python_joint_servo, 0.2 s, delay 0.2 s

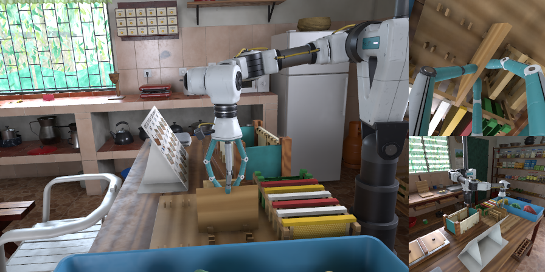R joints 82 -3 -90 71 -99 88 -25, 468 203 139, 0 0 -100, 16 -99 0, 18, tips 0 -5 198, 17 11 200, -18 11 199. Torso joints 418. Base. Camera 423 960 496, 13 -96 -26, -99 -12 -4
arm.servo_j([1.433, -0.059, -1.570, 1.235, -1.719, 1.534, -0.439])
arm.gripper.move(0.018)
arm.move_thumb(0.000, -0.005, 0.198)
arm.move_index(0.017, 0.011, 0.200)
arm.move_middle(-0.018, 0.011, 0.199)
torso.move(0.418)
base.move(0.000, 0.000, 0.000)

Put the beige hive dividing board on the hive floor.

arm.servo_j([1.518, -0.057, -1.511, 1.255, -1.656, 1.613, -0.427])
arm.gripper.move(0.016)
arm.move_thumb(0.000, 0.007, 0.193)
arm.move_index(0.016, 0.003, 0.199)
arm.move_middle(-0.017, 0.002, 0.197)
